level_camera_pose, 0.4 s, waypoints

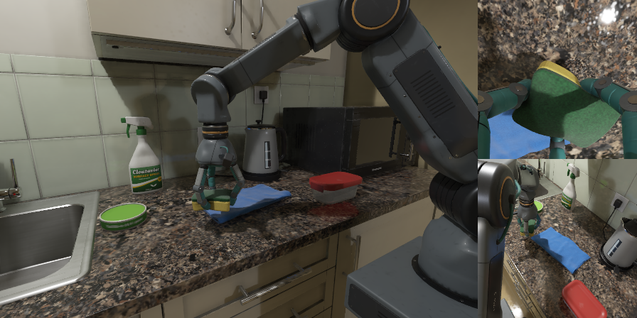R -55 218 520, 0 100 -1, -99 0 16, 52, tips 0 -33 147, 30 17 147, -30 17 147. Camera 297, 0 22 97, 100 2 0
R486554380500600499401500516052t500500500i500500500m500500500

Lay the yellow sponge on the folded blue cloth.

R498554404500600500401500516040t500504499i495497499m505497498
